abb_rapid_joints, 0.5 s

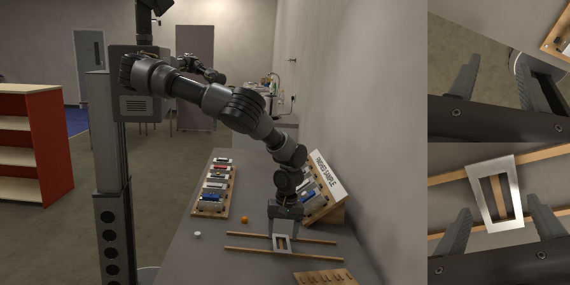R joints 79 35 -123 69 -50 4 48, 553 -381 49, 0 0 -100, -99 16 0, 68. L joints 102 74 -122 122 -71 -8 -43, 357 467 205, 0 0 -100, 2 -100 0, 45. Torso joints 926. Base. Camera 277 -1206 619, 4 96 -29, 100 -4 2
T_ROB_R: MoveAbsJ [78.7,35.0,-122.7,69.5,-50.1,3.8,48.2], vmax, fine, tool0;
T_ROB_R: g_MoveTo 68.0;
T_ROB_L: MoveAbsJ [101.8,74.3,-122.2,122.4,-70.6,-8.2,-43.3], vmax, fine, tool0;
T_ROB_L: g_MoveTo 45.0;
Set_torso [926.4];
Set_base [0.0,0.0,0.0];

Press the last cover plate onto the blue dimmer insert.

T_ROB_R: MoveAbsJ [76.7,33.8,-122.6,66.8,-48.9,4.0,47.5], vmax, fine, tool0;
